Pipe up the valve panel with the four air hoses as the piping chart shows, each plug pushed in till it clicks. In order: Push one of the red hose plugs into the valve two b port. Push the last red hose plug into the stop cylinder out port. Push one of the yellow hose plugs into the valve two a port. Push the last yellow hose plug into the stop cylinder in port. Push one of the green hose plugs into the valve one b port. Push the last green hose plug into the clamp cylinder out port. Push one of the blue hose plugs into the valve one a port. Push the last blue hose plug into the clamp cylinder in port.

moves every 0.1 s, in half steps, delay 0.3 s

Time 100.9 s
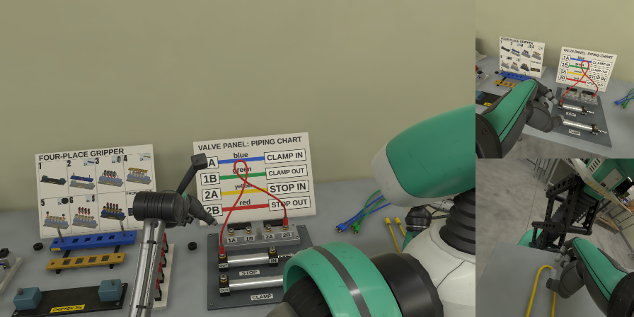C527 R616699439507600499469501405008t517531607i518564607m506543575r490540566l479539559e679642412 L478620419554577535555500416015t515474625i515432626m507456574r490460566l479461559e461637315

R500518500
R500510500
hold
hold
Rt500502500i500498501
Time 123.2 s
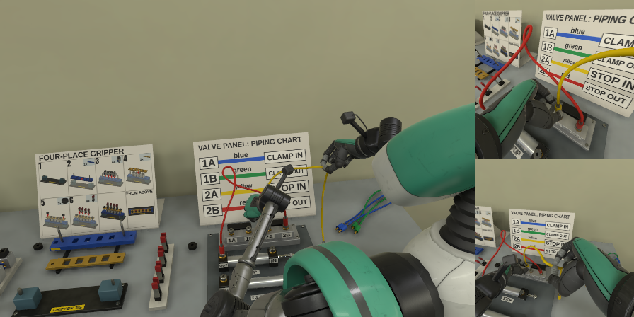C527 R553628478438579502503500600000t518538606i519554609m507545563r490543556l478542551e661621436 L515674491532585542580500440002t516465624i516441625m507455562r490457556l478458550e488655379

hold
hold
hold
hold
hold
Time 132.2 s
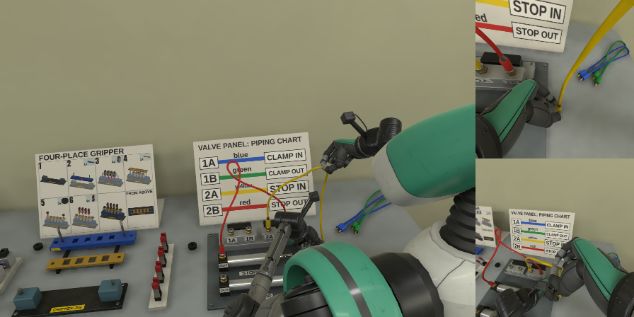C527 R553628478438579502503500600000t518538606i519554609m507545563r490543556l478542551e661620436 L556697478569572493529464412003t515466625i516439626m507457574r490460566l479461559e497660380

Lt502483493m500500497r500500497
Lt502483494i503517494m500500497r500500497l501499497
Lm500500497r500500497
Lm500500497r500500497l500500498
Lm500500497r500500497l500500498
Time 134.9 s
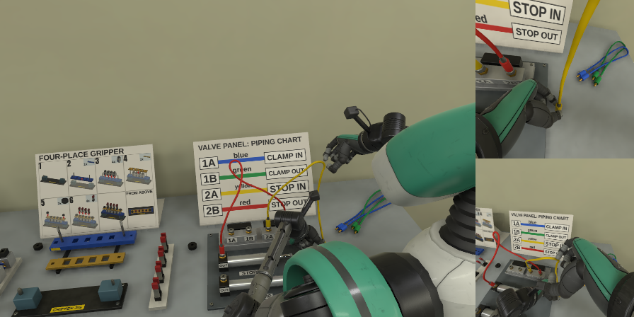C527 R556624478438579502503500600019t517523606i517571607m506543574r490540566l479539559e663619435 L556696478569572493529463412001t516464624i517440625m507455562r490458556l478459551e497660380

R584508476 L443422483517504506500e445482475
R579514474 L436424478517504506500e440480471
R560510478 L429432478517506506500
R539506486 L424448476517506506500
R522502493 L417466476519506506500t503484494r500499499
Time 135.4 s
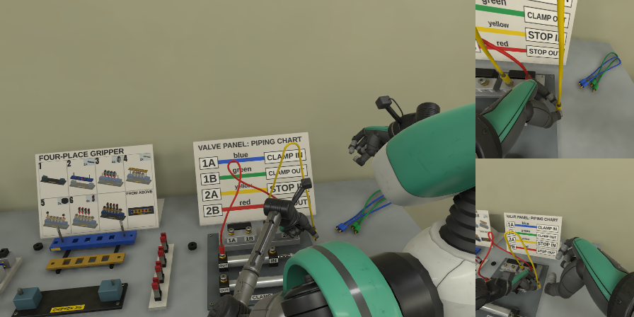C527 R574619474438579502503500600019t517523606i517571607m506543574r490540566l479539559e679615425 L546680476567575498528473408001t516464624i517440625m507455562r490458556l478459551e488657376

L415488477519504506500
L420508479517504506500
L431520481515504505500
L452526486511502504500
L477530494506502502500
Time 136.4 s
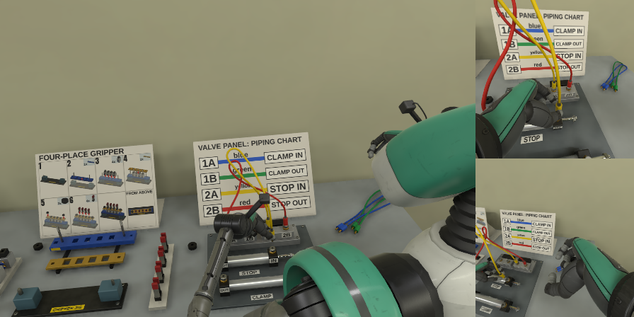C527 R583621470438579502503500600019t517523606i517571607m506543574r490540566l479539559e688611414 L515676467560579514523499403001t517464624i517440626m507455562r490457556l478459551e471654355

L501498498502500501500
hold
hold
L500500500
hold
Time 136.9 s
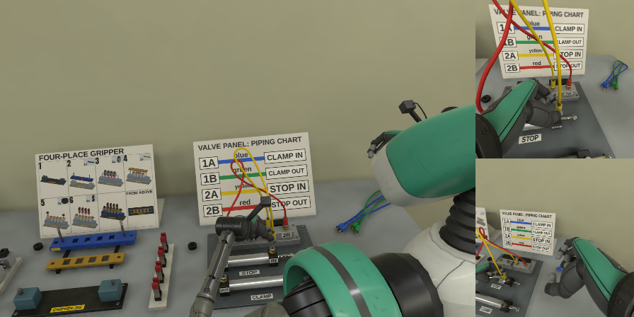C527 R583621470438579502503500600019t517523606i517571607m506543574r490540566l479539559e688611414 L516677468560579514523500403001t517464624i517440626m507455562r490457556l478459551e471654355

hold
L496504499503500503500
L494510498507500504500
L495514496508500503500
L496514499
L500512500
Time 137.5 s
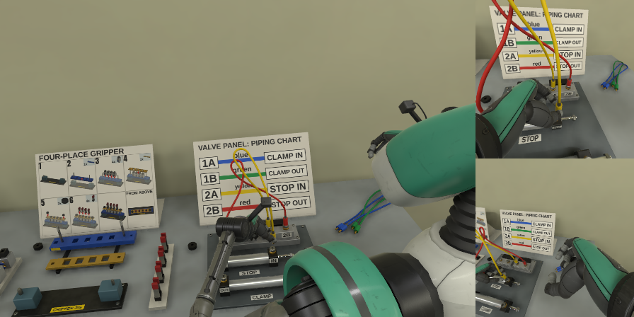C527 R583621470438579502503500600019t517523606i517571607m506543574r490540566l479539559e688611414 L515677468559579516523502403001t517464624i517440626m507455562r490457556l478459551e471655354

L502512501
L500510500
L500510500
hold
L500504500
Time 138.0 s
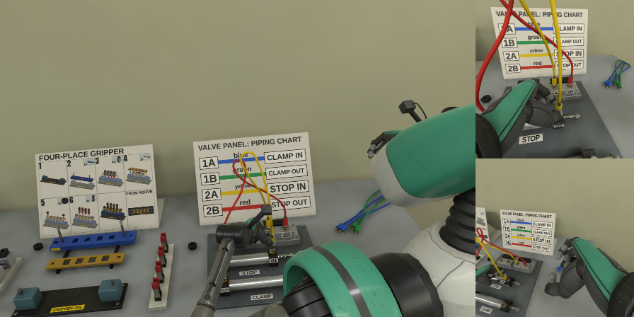C527 R583621470438579502503500600019t517523606i517571607m506543574r490540566l479539559e688611414 L515681467558579518523504403001t517464624i517440626m507455562r490457556l478459551e472656353

Lt500485495i501518493
hold
hold
hold
hold
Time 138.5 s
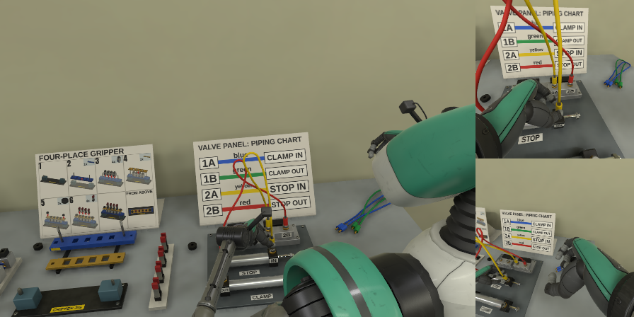C527 R583621470438579502503500600019t517523606i517571607m506543574r490540566l479539559e688611414 L515682468558579518523505403001t518464624i517440625m507455562r490457556l478459551e472656353

hold
Lt500483494i504520492
L501504498t500482493
L503506497t499482493
L501508496
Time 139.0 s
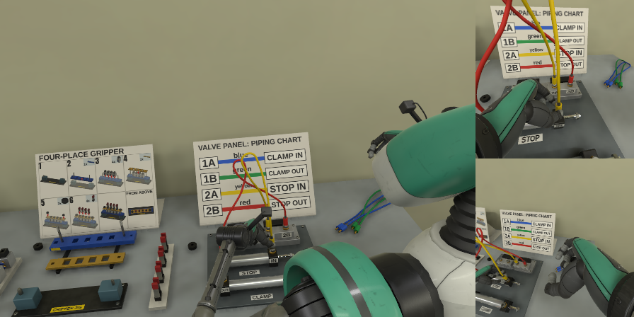C527 R583621470438579502503500600019t517523606i517571607m506543574r490540566l479539559e688611414 L515682468558579518523505403001t518464624i516440625m507455562r490457556l478459551e472656353

L501510496
L501512496
L501514498
L501516498
L501518498
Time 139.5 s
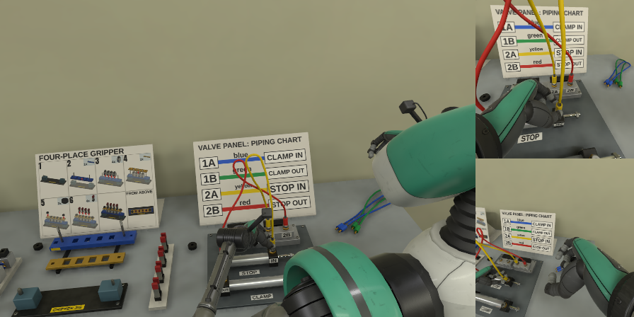C527 R583621470438579502503500600019t517523606i517571607m506543574r490540566l479539559e688611414 L515682467558579518523505403001t517464624i518440625m507455562r490457556l478459551e472656352

L501522498
L501522496
L501522496
hold
hold
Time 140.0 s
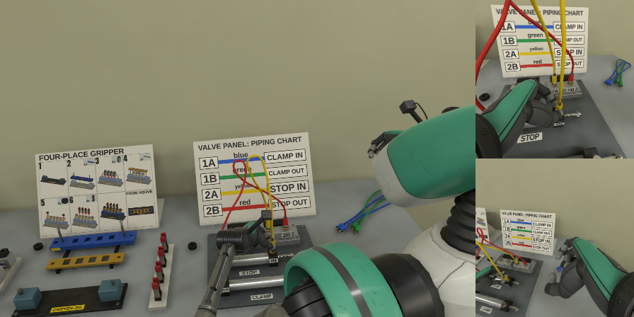C527 R584621470438579502503500600019t517523606i517571607m506543574r490540566l479539559e688611414 L515684467559579519524506403001t518463624i519440625m507455562r490457556l478459551e472656352

L500500500500500500500
hold
hold
hold
hold
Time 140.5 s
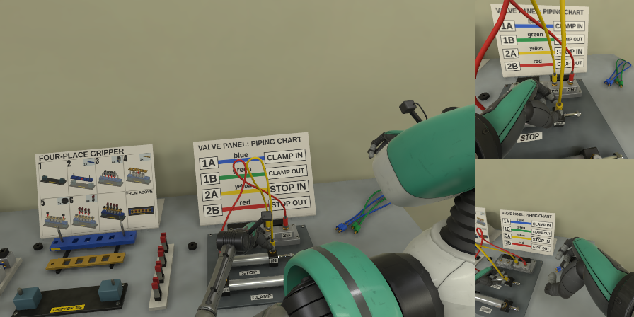C527 R583621470438579502503500600019t517523606i517571607m506543574r490540566l479539559e688611414 L515684467559579519524506403001t517464624i518440625m507455562r490457556l478459551e472657352

L500500500t501483494i501521491
hold
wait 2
Lt501484495i503518493
Lt500493498i501508497
Lt500501500i500499500
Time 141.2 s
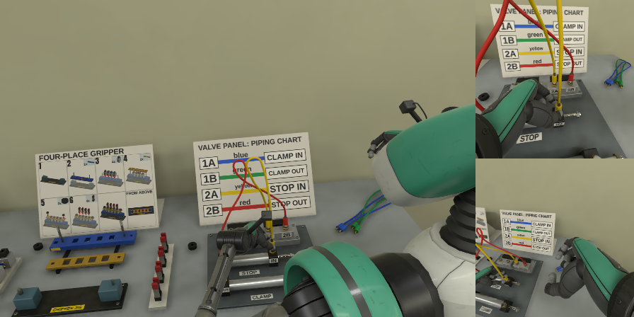C527 R584621470438579502503500600019t517523606i517571607m506543574r490540566l479539559e688611414 L515684467559579519523506403001t517464624i516440625m507455562r490457556l478459551e472657352

hold
Lt500502500i500499500
Lt500502500i500499500
Lt500504500i500497500
Lt499507500i499494500m500501505r500502504l500500503
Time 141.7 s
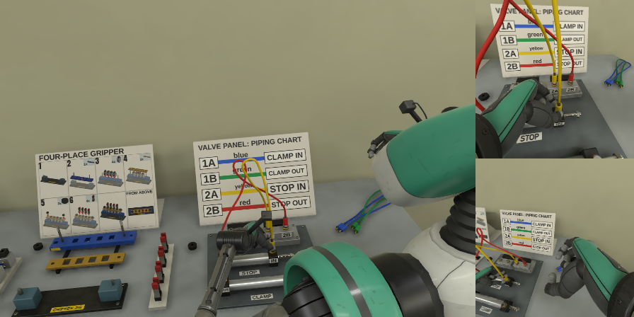C527 R583621470438579502503500600019t517523606i517571607m506543574r490540566l479539559e688611414 L515684467559579519524505403004t517466624i516438625m507455562r490457556l478459551e472657352

Lm500501504r500501504l500501503
Lt499504500i500498500m500501507r500502507l501502506
L500498500m500500503
L497498497t499501500r500500504l500500503
L494498494497500501500m500500502r500500502l500500502
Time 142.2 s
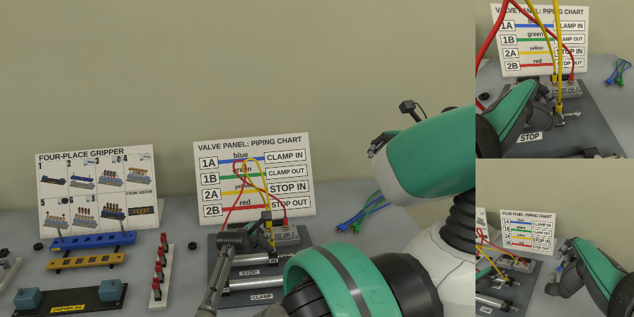C527 R583621470438579502503500600019t517523606i517571607m506543574r490540566l479539559e688611414 L515684467559579519524505403012t516472624i515433625m507456566r490459559l478459553e472657352

L484480490r500500502
L473454487497498501500
L462434481498496499500m499500502r500500501l500500501
L454422474499494497500m499500502r500500501
L448414466499490497500m500500502
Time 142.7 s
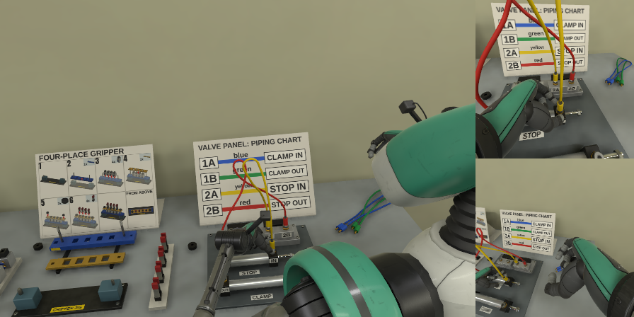C527 R583621470438579502503500600019t517523606i517571607m506543574r490540566l479539559e688611414 L512681466558579518524505403014t515474624i515433625m507456570r490459565l478461559e470654350

L447410459499488497500m500500502
L448410453499488497500m500500502
L454408450499488497500
L457410445499486497500
L459414440499486497500
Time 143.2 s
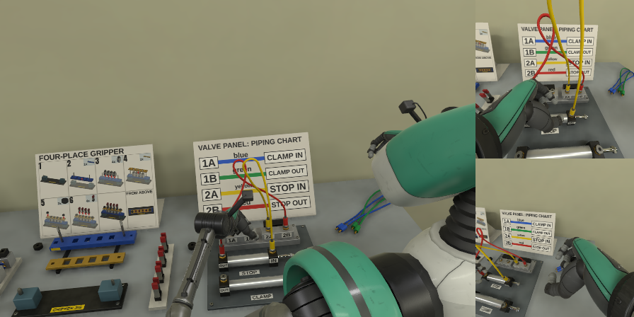C527 R583621470438579502503500600019t517523606i517571607m506543574r490540566l479539559e688611414 L501662459558579522531503405014t515474624i515433625m506457573r490460566l478460559e463646344

L458418437499488497500
L460420438499488497500
L465426435499488497500e500470443
L471436431499490497500e517532462
L471448425498490495500
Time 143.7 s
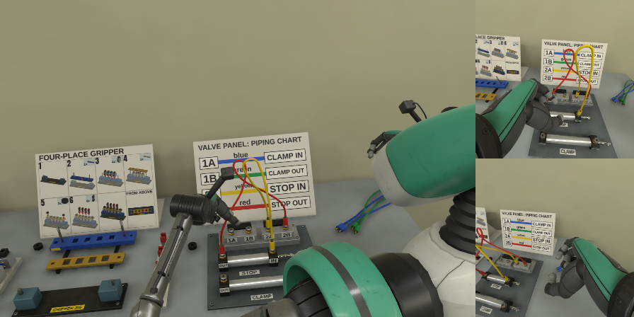C527 R583621470438579502503500600019t517523606i517571607m506543574r490540566l479539559e688611414 L488637443556578529544502410014t515474624i515433625m506457574r490460566l478460559e454626325

L469456424497490497500
L474470434499490497500
L483482452498494499500
L490490473498498499500
L495496490
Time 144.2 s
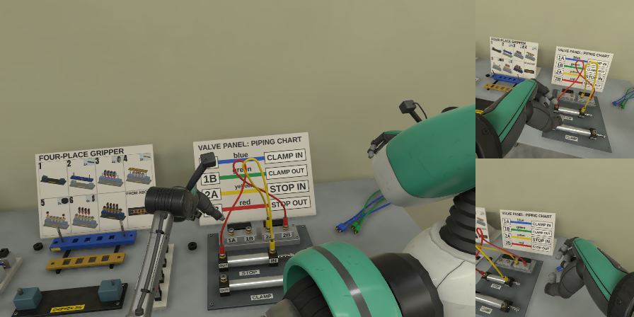C527 R583621470438579502503500600019t517523606i517571607m506543574r490540566l479539559e688611414 L480623426554577534552501415014t515474624i515433625m506457574r490460566l478460559e459635319

hold
hold
hold
R509504503500502500500t500504500i500495500
R523510508499506497500
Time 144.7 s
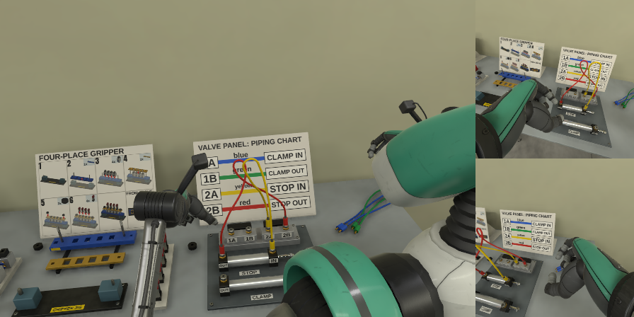C527 R583621470438579502503500600019t517523606i517571607m506543574r490540566l479539559e688611414 L478620420554577535555500416014t515474624i515433625m506457574r490460566l478460559e461640317

R544516519498512495500t500504500
R562522529498518495500t500503500i500497500
R578530537496522494500i500498500
R588536540496524494500t500499500i500499500
R591540542494526492500t500500499i500497499m500500499r500500499l500500499
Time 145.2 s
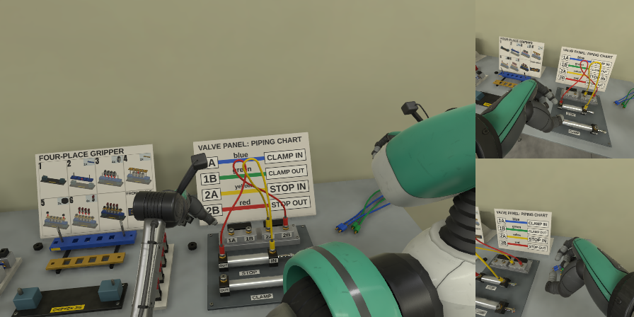C527 R588623472440580504507501600013t517527606i517566607m506543574r490540566l479539559e690610411 L478621420554577535555500416014t515474624i515433625m506457574r490460566l478460559e461640317

R591540542494526492500t500501500i500499500m500501500r500500501l501500500
R593540542494526492500i500498500m500501500r499500500
R593540542496526492500i500501501m500500501r500500501l500500501
R591540542496526492500i500501500
R591540542494528492500
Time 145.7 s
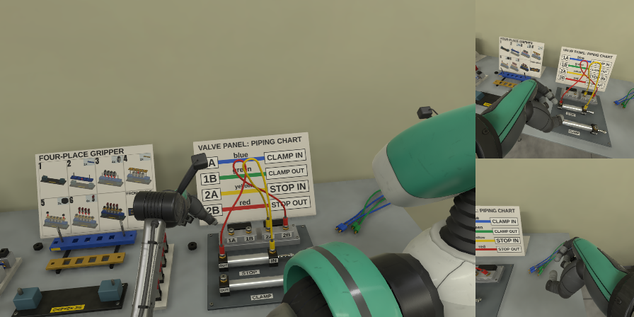C527 R611632483446583512529504596010t517528606i518564607m506543574r490540566l479539559e696605400 L478620420554577535555500416014t515474624i515433625m506457574r490460566l478460559e461640317

R589538543495528490500
R589540543494526492500
R589542543494526492500
R590542541494526492500
R588538540497526490500
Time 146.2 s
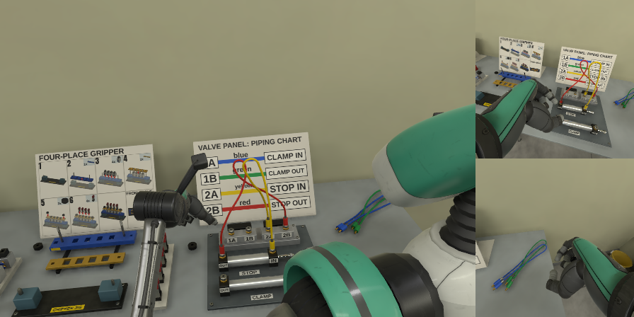C527 R638644495457588521553506585009t517529606i518565608m506543575r490540566l479539560e698602396 L478620420554577535555500416014t515474624i515433625m506457574r490460566l478460559e461640317

R587538542497528490500
R586536544496528492500
R586538544494526492500
R587538542494526492500
R588538540497528490500
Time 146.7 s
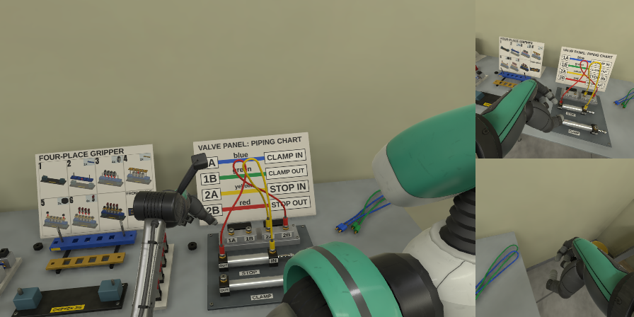C527 R660654505468591525570505571009t517529606i518565608m506543575r490540566l479539560e697605399 L478620420554577535555500416014t515474624i515433625m506457574r490460566l478460559e461640317

R587536542497528490500
R584536544496526492500e473532542
R577534541496524492500e470526545
R566526535496520492500e469524542
R548518527498514493500
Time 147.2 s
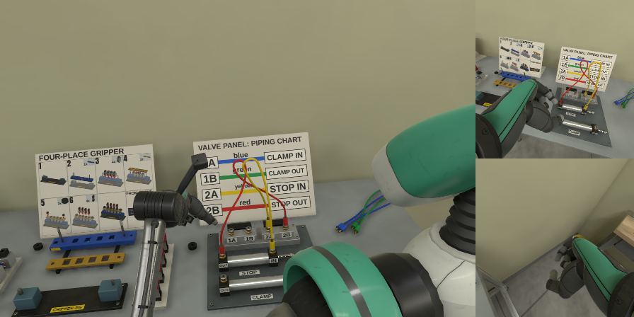C527 R686665517482595527586503550009t517529606i518565608m506543575r490540566l479539560e691614409 L478620420554577535555500416014t515474624i515433625m506457574r490460566l478460559e461640317

R528510516499510496500
R512504508
hold
hold
R500500500
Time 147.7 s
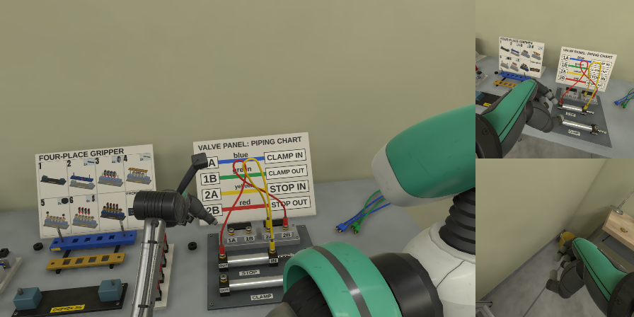C527 R700671524489596526593500538009t517529606i518565608m506543575r490540566l479539560e686619417 L478620420554577535555500416014t515474624i515433625m506457574r490460566l478460559e461640317

B501500501
B505503510
B513509527
B521514545
B527518556
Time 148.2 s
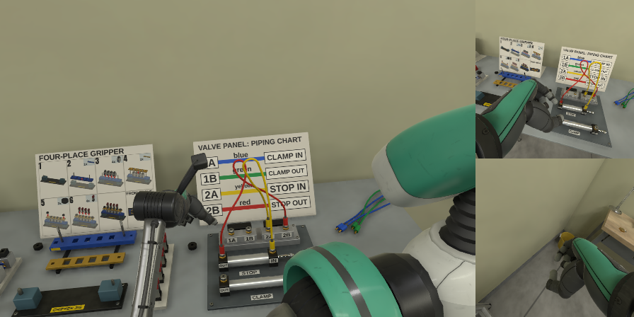C527 R698671526489596526592500539009t517529606i518565608m506543575r490540566l479539560e684619418 L477620419553577536555500417014t515474624i515433625m506457574r490460566l478460559e461640317

B529520560
B527519556
B521514545
B513508528
hold
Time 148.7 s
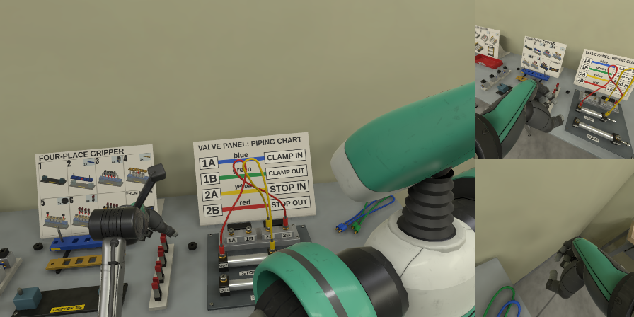C527 R653672553485596523584500554009t517529606i518565608m506543575r490540566l479539560e663619441 L454621410547577544569500427014t515474624i515433625m506457574r490460566l478460559e457640307

hold
hold
hold
hold
hold
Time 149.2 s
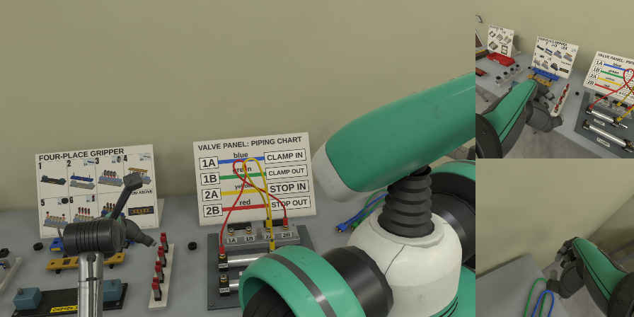C527 R636671560484596523581500559009t517529606i518565608m506543575r490540566l479539560e648619452 L447620404544577547574500432014t515474624i515433625m506457574r490460566l478460559e456640300

hold
hold
hold
hold
R500508500t501501500i500499500
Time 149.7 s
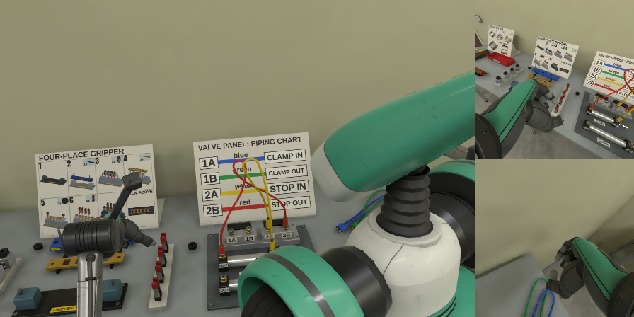C527 R636671560484596523580500559009t517529606i518565608m506543575r490540566l479539560e648619452 L446620404544577547574500432014t515474624i515433625m506457574r490460566l478460559e455640301

R500522500t501502499i500498499m500500499r500500499l500500499
R500544500t501500500i499500500m500500499
R500562500t500500501i500499500m500501500
R500574500t500500501m500500501l501500500
R498578499
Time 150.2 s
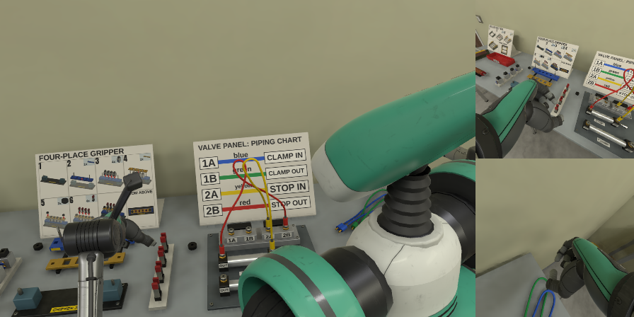C527 R636674560484596523580500559008t518530606i518564607m506543574r490540566l478539559e648619452 L446621404544577547574500432014t515474624i515433625m506457574r490460566l478460559e455640301

R499570497r500500501
R499556497
R501536498
R501520498
R500508500
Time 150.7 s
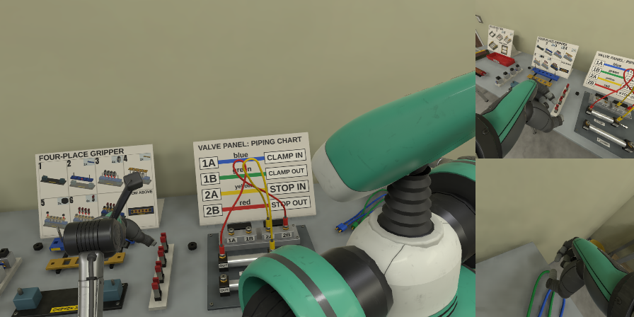C527 R636693560484596522580500559008t518530607i518563608m506543575r490540566l479539559e644626453 L446621404544577547574500432014t515474624i515433625m506457574r490460566l478460559e456640301

hold
hold
hold
R500500500500498500500
R502504501500494500500
R503512499500488500500
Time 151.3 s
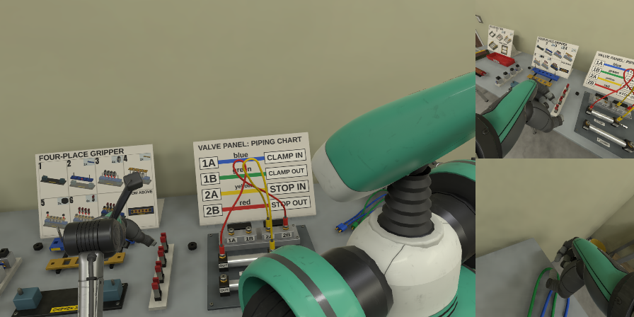C527 R636697560484596523580500559008t518530607i518563608m506543575r490540566l479539559e643628454 L446621404544577547574500432014t515474624i515433625m506457574r490460566l478460559e455640301

R503518499500484500500
R502522501499482502500
R501522503499484502500
R502520501500490500500
R502518501501494498500
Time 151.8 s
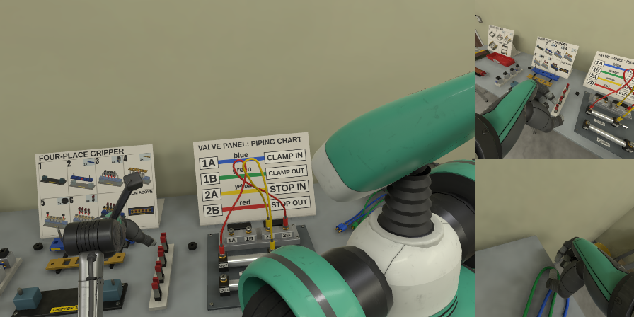C527 R636700560482596521575500567008t518530607i518563608m506543575r490540566l479539559e643628453 L446620404544577547574500432014t515474624i515433625m506457574r490460566l478460559e455640301

R501514498
R498508499
hold
R500504500t499502500i500497500
Rt499504500i500495500
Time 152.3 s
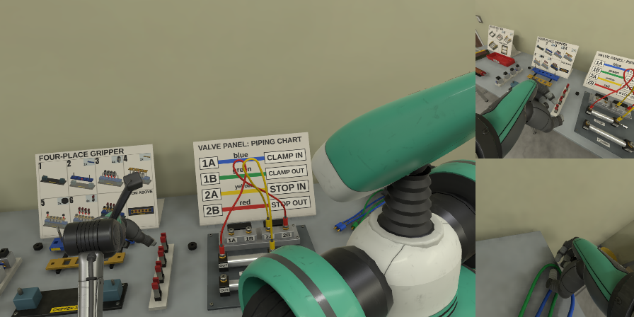C527 R636704560480596519570500572008t518531606i518563608m506543575r490540566l479539559e642630453 L446621404544577547574500432014t515474624i515433625m506457574r490460566l478460559e455640301

hold
Rt500504500i501495500
Ri501495500
Rt500503500i501495500
Rt499503500i500495500
